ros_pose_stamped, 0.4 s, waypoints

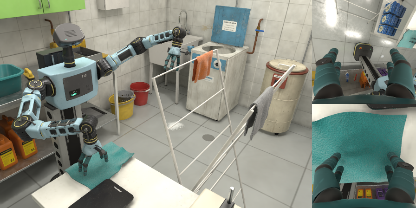R 540 -254 893, 0 -1 -100, -4 -100 1, 104, tips 18 -60 131, 19 61 132, -19 61 132, -19 -60 131. L 468 449 1155, 3 -33 -94, 22 -92 33, 112, tips 19 66 131, 19 -66 131, -19 -66 131, -19 66 131. Camera 1311 -775 1701, -54 69 -48, 78 63 2
right_pose: {position: {x: 0.5401, y: -0.2545, z: 0.8929}, orientation: {x: 1.000, y: -0.020, z: 0.001, w: 0.003}}
right_gripper: {position: 0.1042}
right_thumb: {thumb_x: 0.0183, thumb_y: -0.0597, thumb_z: 0.1312}
right_index: {index_x: 0.0186, index_y: 0.0607, index_z: 0.1316}
right_middle: {middle_x: -0.0186, middle_y: 0.0612, middle_z: 0.1316}
right_ring: {ring_x: -0.0186, ring_y: -0.0599, ring_z: 0.1312}
left_pose: {position: {x: 0.4681, y: 0.4494, z: 1.1549}, orientation: {x: 0.979, y: 0.112, z: -0.006, w: 0.169}}
left_gripper: {position: 0.1117}
left_thumb: {thumb_x: 0.0186, thumb_y: 0.0661, thumb_z: 0.1310}
left_index: {index_x: 0.0186, index_y: -0.0661, index_z: 0.1310}
left_middle: {middle_x: -0.0186, middle_y: -0.0661, middle_z: 0.1310}
left_ring: {ring_x: -0.0186, ring_y: 0.0661, ring_z: 0.1310}

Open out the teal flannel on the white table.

right_pose: {position: {x: 0.5382, y: -0.1764, z: 0.9291}, orientation: {x: 0.999, y: -0.010, z: -0.001, w: 0.052}}
right_gripper: {position: 0.0692}
right_thumb: {thumb_x: 0.0183, thumb_y: -0.0401, thumb_z: 0.1311}
right_index: {index_x: 0.0186, index_y: 0.0433, index_z: 0.1315}
right_middle: {middle_x: -0.0186, middle_y: 0.0429, middle_z: 0.1314}
right_ring: {ring_x: -0.0186, ring_y: -0.0408, ring_z: 0.1311}
left_pose: {position: {x: 0.4680, y: 0.4494, z: 1.1550}, orientation: {x: 0.979, y: 0.112, z: -0.006, w: 0.169}}
